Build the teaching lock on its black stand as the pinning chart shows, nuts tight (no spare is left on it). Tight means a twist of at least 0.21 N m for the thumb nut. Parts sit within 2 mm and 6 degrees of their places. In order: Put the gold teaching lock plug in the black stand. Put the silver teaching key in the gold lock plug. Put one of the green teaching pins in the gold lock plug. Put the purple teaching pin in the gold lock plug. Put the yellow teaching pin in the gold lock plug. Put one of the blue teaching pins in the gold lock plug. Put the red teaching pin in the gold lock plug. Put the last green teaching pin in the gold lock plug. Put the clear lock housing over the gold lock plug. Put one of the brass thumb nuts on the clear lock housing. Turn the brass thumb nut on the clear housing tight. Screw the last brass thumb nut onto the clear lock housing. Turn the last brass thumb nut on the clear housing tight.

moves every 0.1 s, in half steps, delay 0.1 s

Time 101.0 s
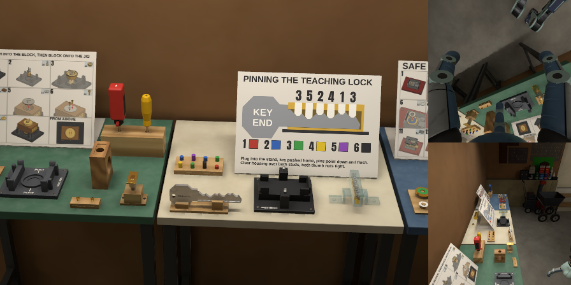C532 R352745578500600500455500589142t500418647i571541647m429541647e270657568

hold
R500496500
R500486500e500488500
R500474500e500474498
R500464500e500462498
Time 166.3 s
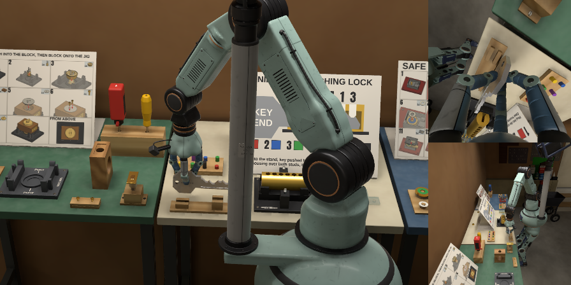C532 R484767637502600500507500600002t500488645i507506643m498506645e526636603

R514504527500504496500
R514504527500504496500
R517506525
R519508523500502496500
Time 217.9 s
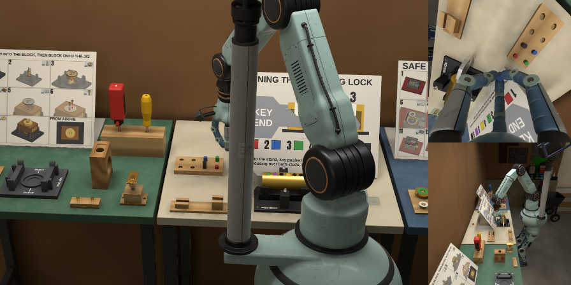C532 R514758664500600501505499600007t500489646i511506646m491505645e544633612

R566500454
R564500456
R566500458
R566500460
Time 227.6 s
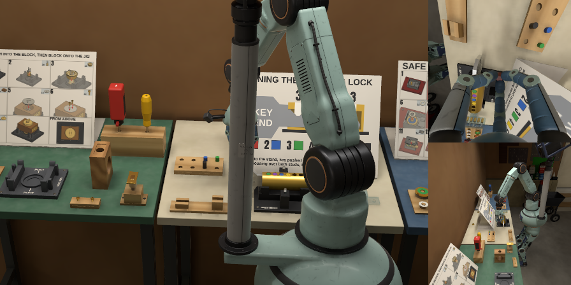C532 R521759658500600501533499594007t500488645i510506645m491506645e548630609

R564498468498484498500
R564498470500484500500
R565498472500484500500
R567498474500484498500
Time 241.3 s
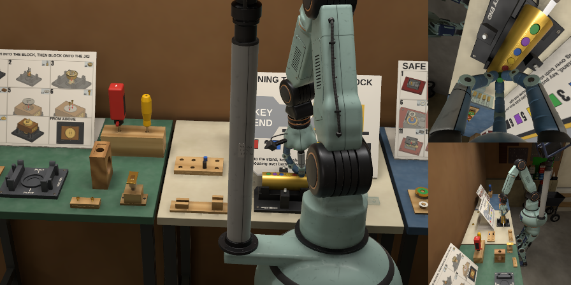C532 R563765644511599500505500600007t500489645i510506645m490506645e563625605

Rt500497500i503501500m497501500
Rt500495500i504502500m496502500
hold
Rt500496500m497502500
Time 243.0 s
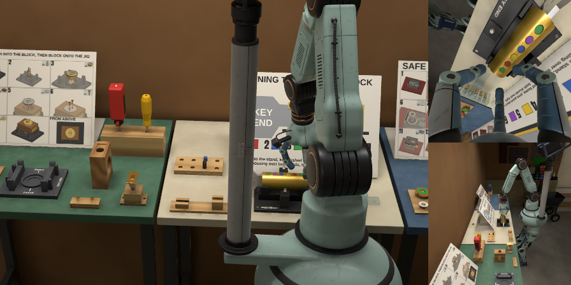C532 R565762644509600500491501600057t500463647i531518647m469518647e565623602

R524494499496466502500t500499500
R526496497498466502500
R528496496498466502500
R530496496498466502500
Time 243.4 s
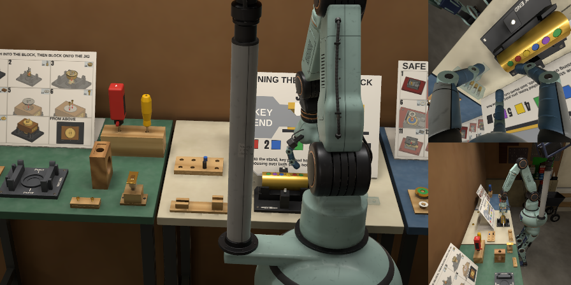C532 R570760643507600500466502594062t500461647i533520647m466519647e568622600

R530496496498466502500
R530498496498464502500
R530498496498464502500
R530500496498466502500
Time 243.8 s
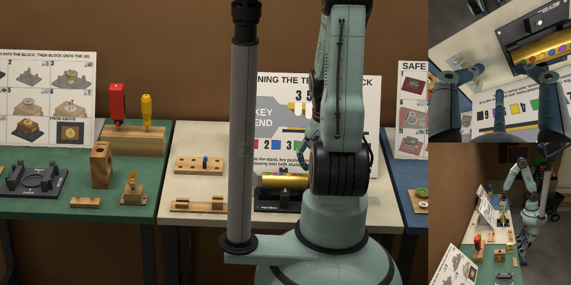C532 R576760642504600500442502582062t500461647i534520647m466519647e571622599

R532500496498466502500
R532502494498466502500
R532502494500466502500
R534502496500466502500
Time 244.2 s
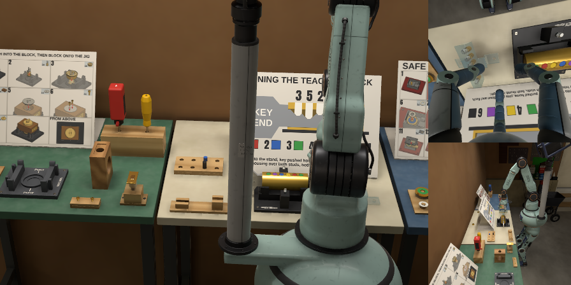C532 R583760641502600500423502564062t500461647i534520647m466519647e574622599

R534504496500466500500
R534506496498464500500
R534506496498466502500
R534508496500466502500
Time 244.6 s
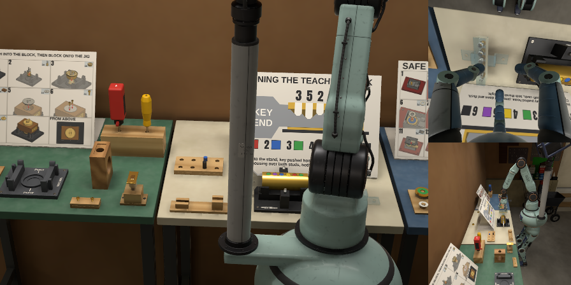C532 R590761640501600500409501542062t500461647i534520647m466519647e578622599

R532510496500466500500
R528514496500466500500
R524518499500466500500
R516522501500472500500
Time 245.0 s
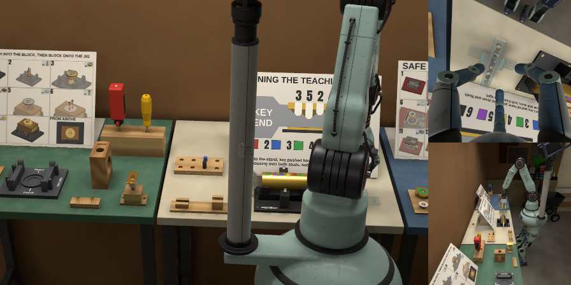C532 R597763640500600500402500517062t500461647i534520647m466519647e582624601

R510526499500480500500
R504528500
R500526500
R500522500
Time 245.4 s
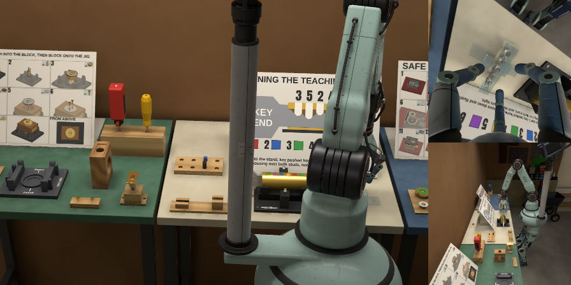C532 R599769640499600500400499505062t500461647i534520647m466519647e585627606

R500520500
R500514500
R500510500
R500506498
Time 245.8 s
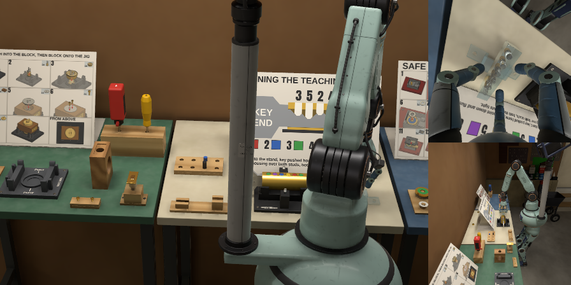C532 R599773640500600500400500505062t500461647i534520647m466519647e586629610

R500502500500498500500
R500500500
hold
hold
hold
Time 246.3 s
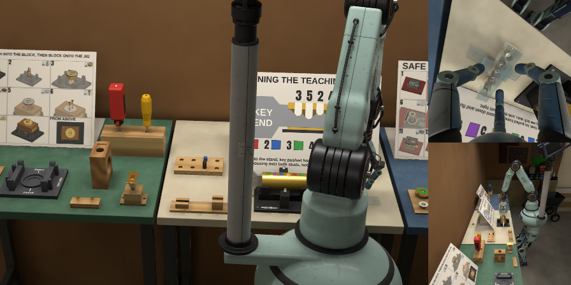C532 R599773640500600500400500505062t500461647i534520647m466519647e587630610

R502502500t500512500i490494500m510494500
R502504500
Rt500513500i490494500m510494500
Rt500506500i490494500m510494500
Rt500505500i496497500m504498500
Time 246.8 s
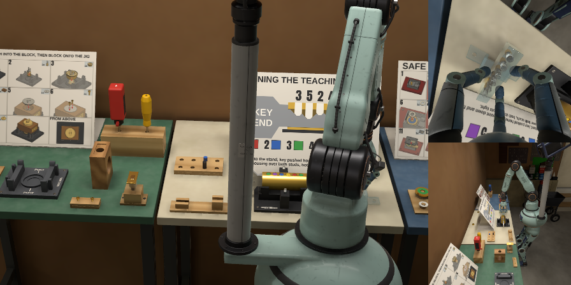C532 R599774640499600500400499505039t500474647i524514647m476514647e587630611

Rt500499500i495497500
Rt500507498i493495497m507496497
Rt500519491i479487488m521487488
Rt500529485i469481477m532481478
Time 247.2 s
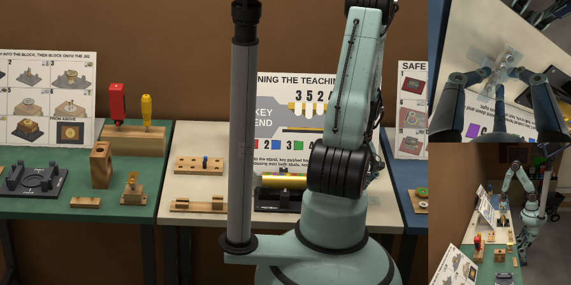C532 R599774640500600500400500505030t500475647i519512647m481512646e587630611

Rt500529484
Ri482482486m517482487
Rt500525487i491483491m509483492
Rt500524488i493483493m506483493
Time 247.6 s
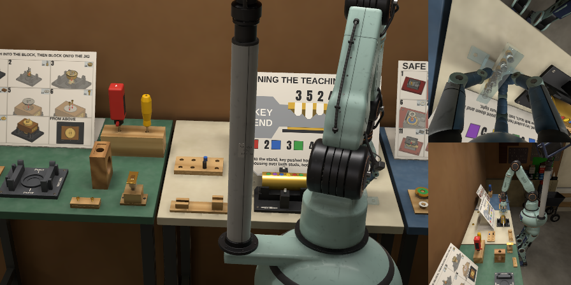C532 R599774640500600500400500505016t500477646i506511641m494511641e587630611

Rt500523489i495483494m504483494
Rt500521491i490487492m510487492
Rt500520491i491488492m509488492
Rt500518492i493489494m507489494
R500498500t500517493i495490495m505490495
R500494500m504491496
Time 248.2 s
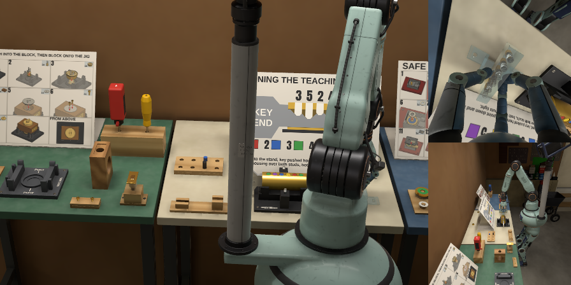C532 R599774640500600500400500505016t500476647i507511642m494511642e587630611

R500490500t500516493i496491496
R500488500m503491496
R500490500t500516494i497492497m503492497
R500492500t500515494
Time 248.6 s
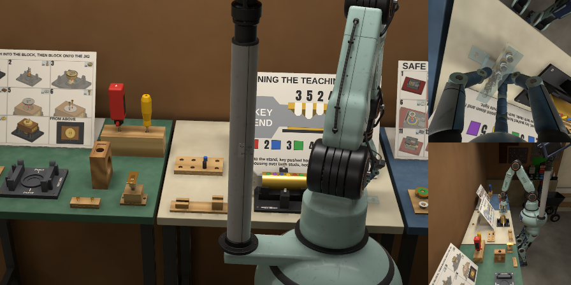C532 R599772640500600500400500505017t500476647i507510642m493510642e586629609

R500494500
R500496500i498492497m502492497
Ri499492498m501493498
Rt500514494i499493498
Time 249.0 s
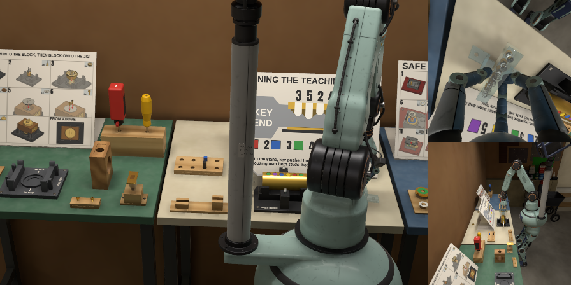C532 R599771640499600500400499505017t500476647i507511642m493511642e586628608

hold
hold
R500490500500504500500
R498478500500508500500
R496466500500512498500
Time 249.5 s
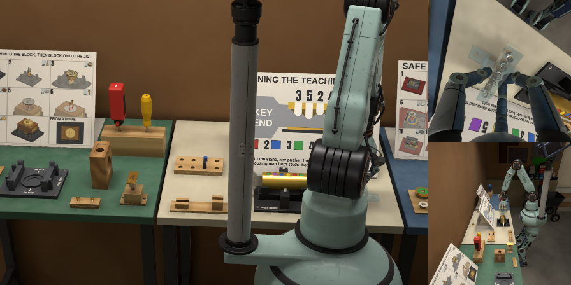C532 R599770640499600500400499507017t500476647i507511642m493511642e586628608

R492460500500516498500
R488456501500524500500
R484458503500530502500
R480464503500532500500
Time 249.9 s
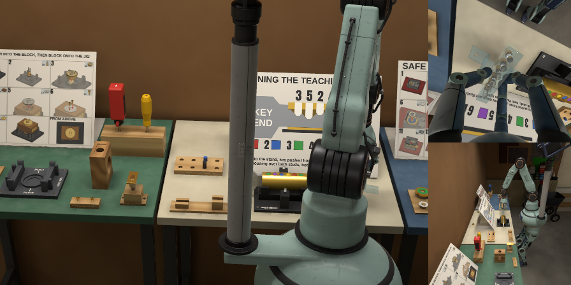C532 R597761640500600500402500522017t500476647i507511642m493511642e582623600

R476470503498532500500
R472476504498534500500
R470480506498534500500
R470484504498534500500
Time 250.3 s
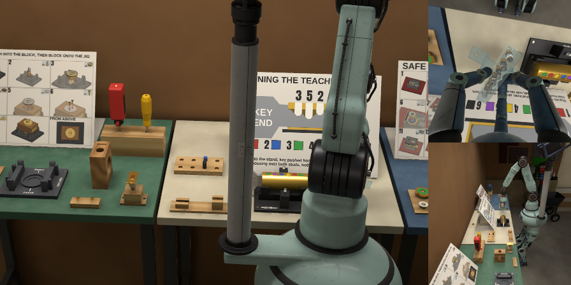C532 R592755641500600499411501545017t500476647i507511642m493511642e578620595

R470486504498534500500
R470488504498534500500
R468492504498534500500
R466496506498532500500
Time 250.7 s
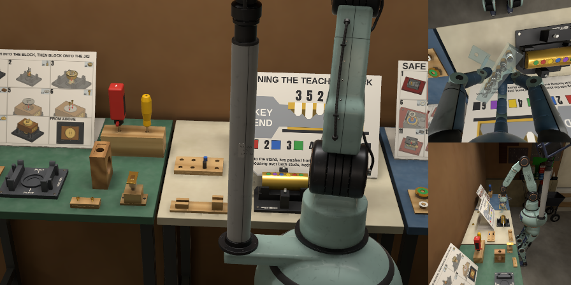C532 R585752641500600498425502566017t500476647i507511642m493511642e575619593

R466496506498532500500
R466496504498534500500
R464496504498534500500
R462496504498532500500
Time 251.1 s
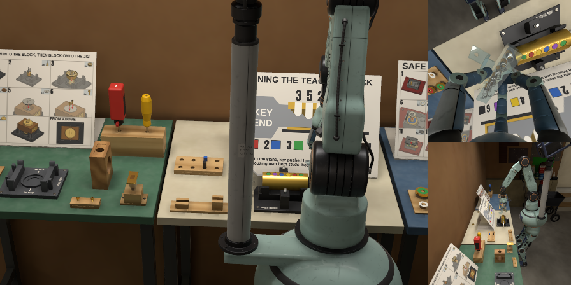C532 R578751642500600496444503583017t500476647i507511642m493511642e573619593

R460498506500532498500
R458498504500534498500
R456498504498534498500
R452500505498534500500
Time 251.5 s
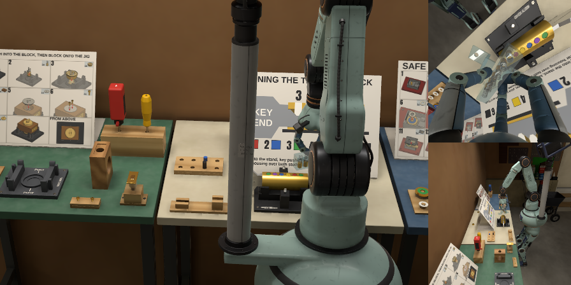C532 R569751643501600495467505594017t500476647i507511642m493511642e570619593

R448502505500534500500
R446500505500532498500
R444502505500532498500
R452508505500528500500
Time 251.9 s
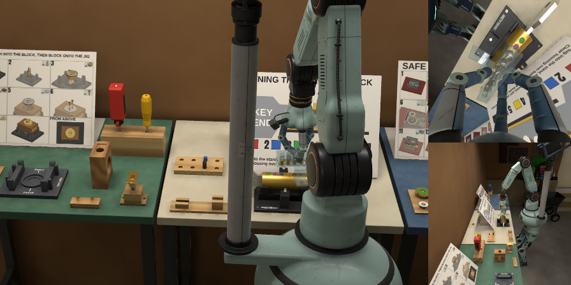C532 R557751644501600494491506599017t500476647i507511642m493511642e566620595

R462514504500520500500
R480516501500512500500
R494516498
R500512498500500502500
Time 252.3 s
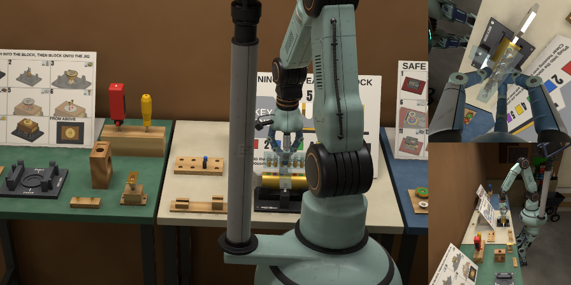C532 R551755645501600494505506600017t500476647i507511642m493511642e563622598

R500508500t500515494i500492498m501493498
hold
hold
Rt500514495i498493498
hold
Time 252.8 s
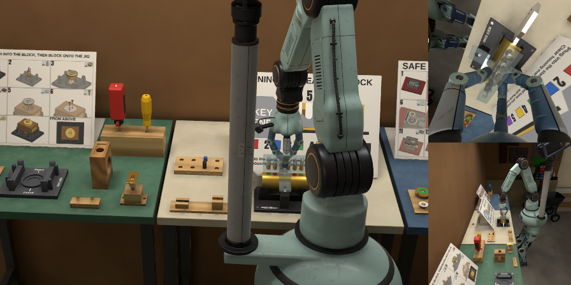C532 R551756645500600494504506600017t500476647i507511642m493511642e562622600

hold
R500500504
R502502506t500512495i500494499m499494499
R502502506500502500500t500511495i501494499
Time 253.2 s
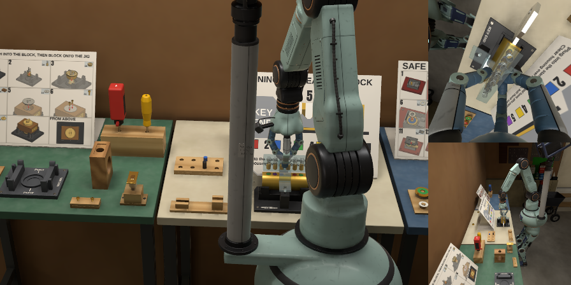C532 R551756645500600494504506600017t500476647i507511642m493511642e562622600

R502502504i502495500m498495500
R502502502t500510496m498495500
R500502500t500511496
Rt500512495i500494498m500494498
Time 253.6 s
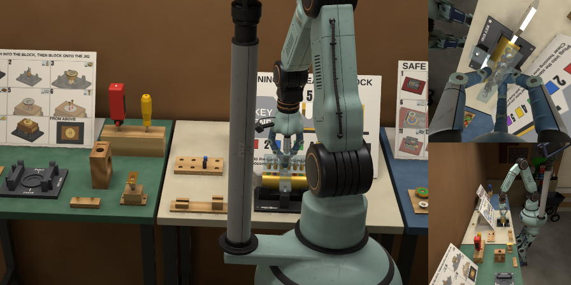C532 R551757646500600494505506600018t500476647i508511643m493511642e563623601

R500500500
Ri500494499m500494499
Rt500513495i500493499
Rt500514494i497492498m502492498
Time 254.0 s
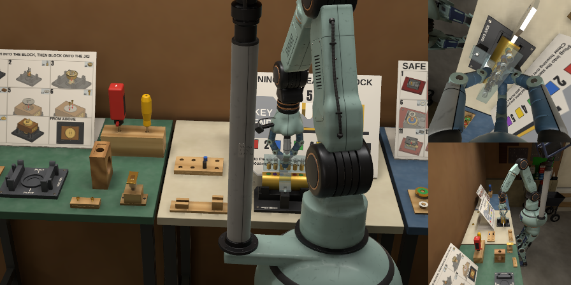C532 R551757646500600494505506600018t500476647i507511642m493511642e562623601

R500500500498500500500
R500504500496498500500i499493498m501493498
Rt500513494
R502504502500500500500t500513495i500494499m500494499
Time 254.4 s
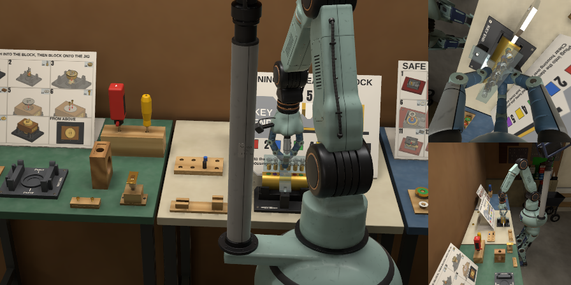C532 R551758646500600493505507600017t500476647i507511642m493510642e562624602

R502504500t500512495i501494499
R500506500i500493499
R500506500
R500506500
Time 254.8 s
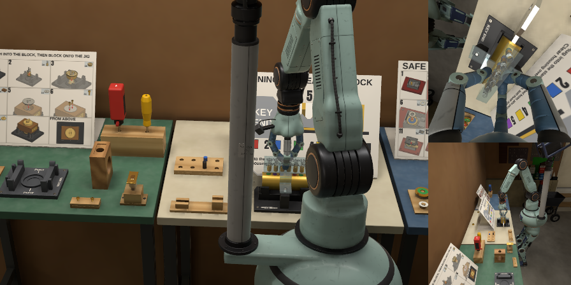C532 R551759646500600493505507600018t500476647i507511642m493511642e562624603

R500506500
R500506500
R500504500
R500502500
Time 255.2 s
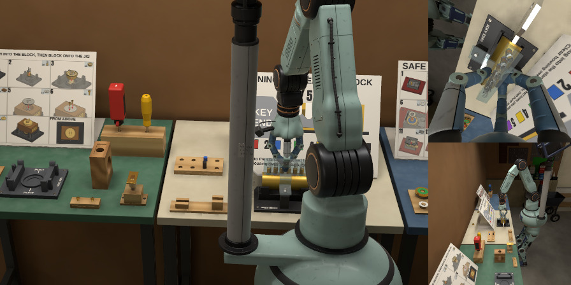C532 R551760646500600493505507600018t500476647i507511643m493511642e562625605

hold
R500500500i501494499m499494499
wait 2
R500500498t500506498i500497500m500497500
Rt500499500i499500500m500500501
R500500500t500498500i502501500m498501500
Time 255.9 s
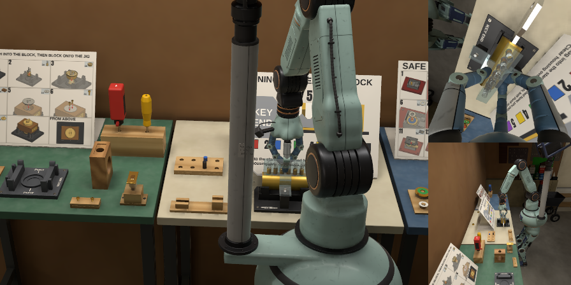C532 R551761646500600493505507600018t500475647i507511643m493511642e562625605

Rt500496500i504502500m496502500
Rt500492499i513505501m487505501
Ri516505503m484505503
Rt500498499i514503503m486503503
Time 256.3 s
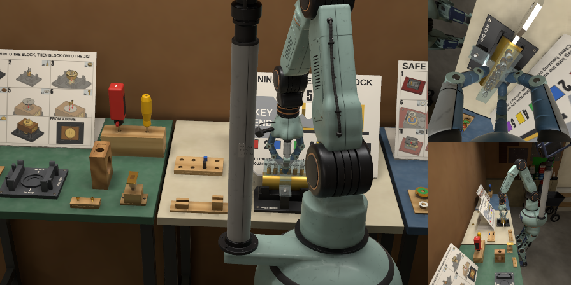C532 R551761646500600493505507600031t500469647i514514643m486514643e562625605

Ri509501503
Rm496500502
Ri503500501m497500501
hold
R500496500
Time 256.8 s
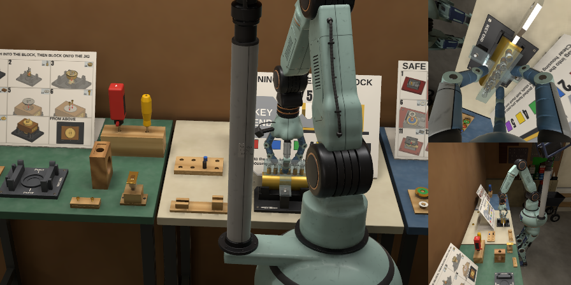C532 R551761646500600493505507600046t500469646i526516647m474516646e562625605

hold
hold
hold
R500486500
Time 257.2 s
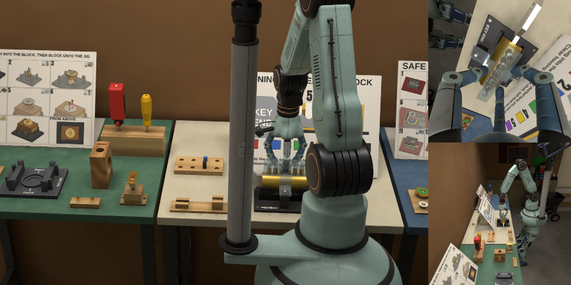C532 R551760646500600493505507600046t500469646i527516647m473516647e562625604

R500468500502500500500
R500450502504500502500
R500438506504500502500
R499426522504500500500
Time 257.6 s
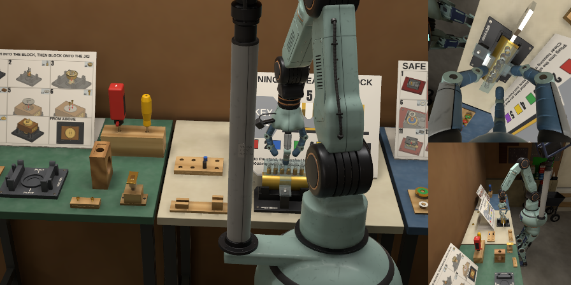C532 R551752647500600495505505600046t500469646i527516647m473516647e563622599

R496418540504500500500
R493420554504500500500
R492424567504500500500
R490430573504500500500
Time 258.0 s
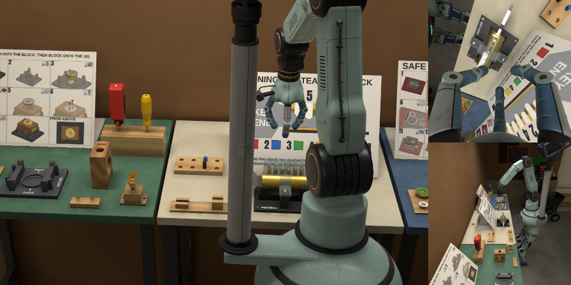C532 R550735656500600499505501600046t500469646i527516647m473516647e565618590

R492434575506500500500
R492436577506502500500
R492440579506502500500
R493448585506502500500
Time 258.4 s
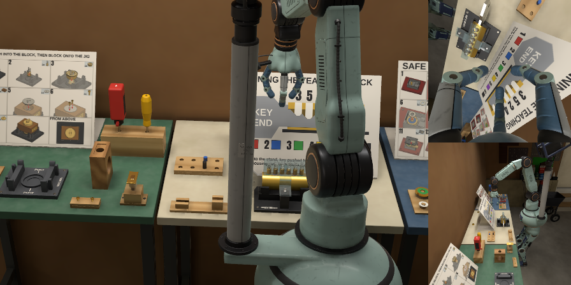C532 R549720673500600502505498600046t500469646i527516647m473516647e565619594

R493456589506502500500
R493468593506502500500
R491480597508502500500
R491492599508502500500
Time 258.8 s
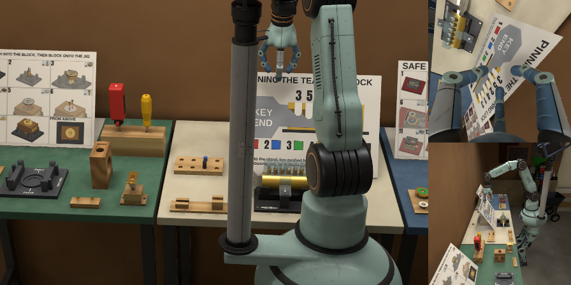C532 R547711692500600506507494600046t500469646i527516647m473516647e563625604

R493496601510502499500
R493500601
R493504599506502500500
R495524594
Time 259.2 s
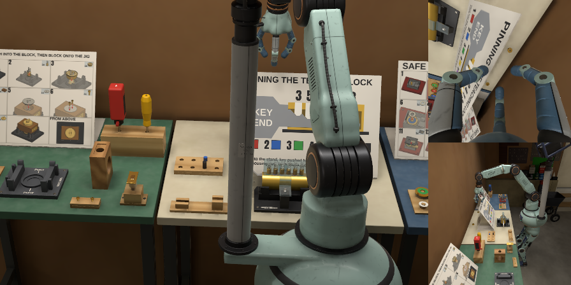C532 R546710714501599510508490599046t500469646i527516647m473516647e560636620

R497546588502502500500
R498570570500502500500
R497584552498504500500
R498592532496504500500
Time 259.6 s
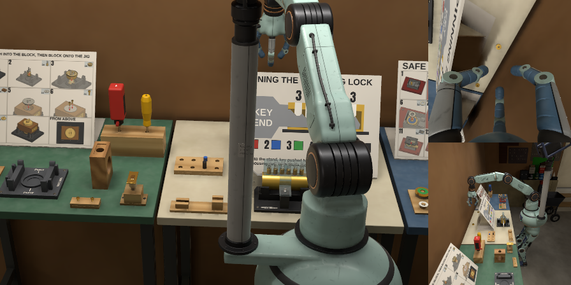C532 R545721731501599510510490599046t500469646i527516647m473516647e558655637

R499598520494502502500
R501600512494502502500
R500600508496502500500
R500602504496500500500
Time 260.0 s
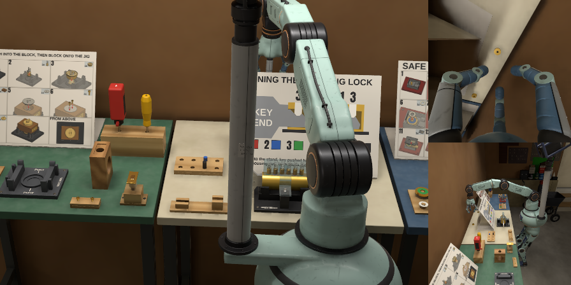C532 R545742734500600505512495599046t500469646i527516647m473516647e558671645

R500602502
R500604500
R500600498500500500500
R500586498
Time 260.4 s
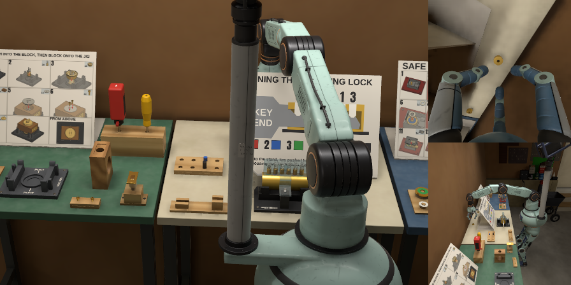C532 R545765735500600503512497599046t500469646i527516647m473516647e557681648

R500572500
R500548500500500500500
R500532500
R500518500
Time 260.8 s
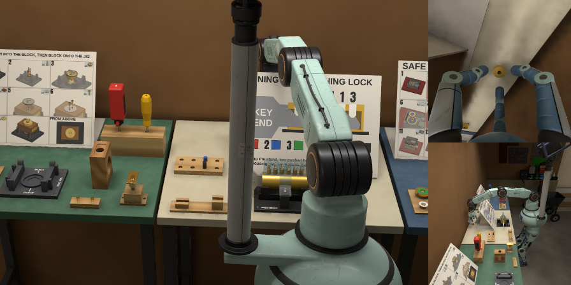C532 R545778734500600503512497599046t500469646i527516647m473516647e557690650

R500510500
hold
hold
R500500500
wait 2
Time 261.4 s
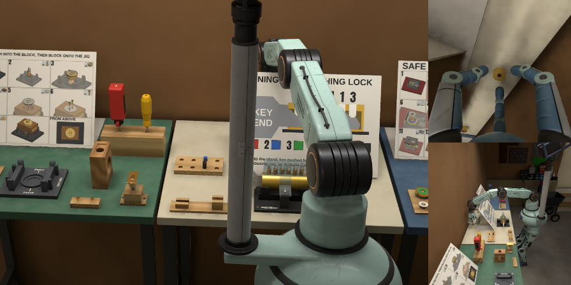C532 R545780734500600503512497599046t500469646i527516647m473516647e557691651

R500502500
R500504500498500500500
R500508500
R502512500498500500500
R502512500498500500500
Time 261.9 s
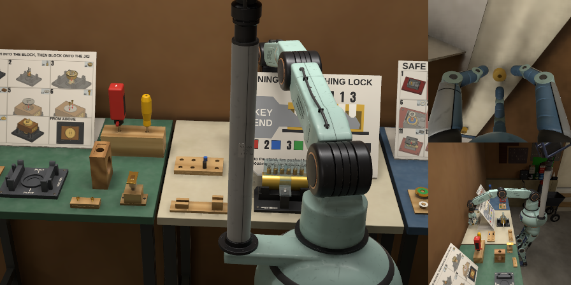C532 R545781734500600502512498599046t500469646i527516647m473516647e557693651

R500510502498500500500
R500510500
R500508500
hold
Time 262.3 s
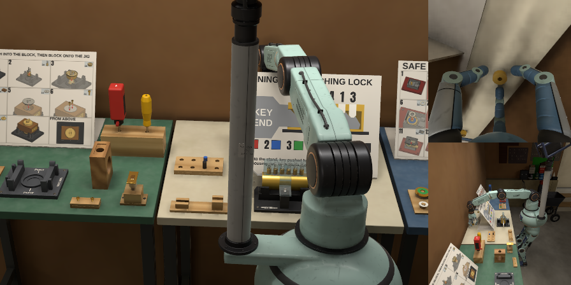C532 R545784734500600501512499599046t500469646i527516647m473516647e557697651

hold
hold
Rt500511500i490494500m510494500
hold
Rt500511500i490494500m510494500
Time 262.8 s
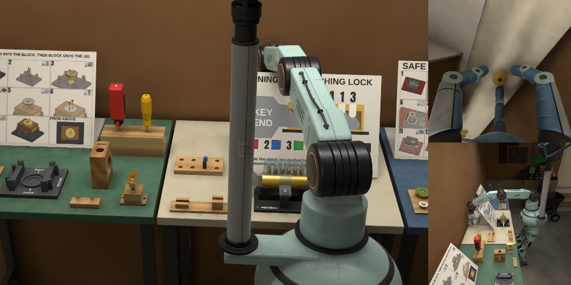C532 R545784734500600501512499599043t500471646i525515647m474515647e557697651

Rt500504499i495497498m505497498
Rt500503500i499499500m501500500
Rt500504498i493496497m507496497
Rt500510496i486492494m514492494
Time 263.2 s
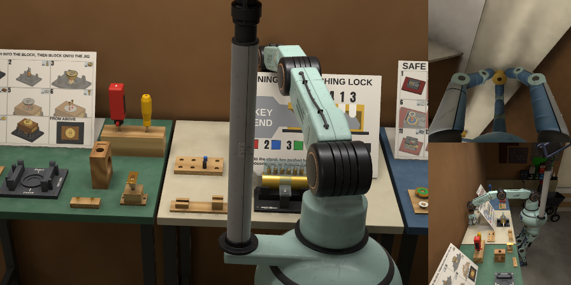C532 R545784734500600501512499599025t500480646i518510646m482510646e557697651

Rt500514493i480489489m520488489
Rm519489489
Ri482491490m519490490
Ri483491491
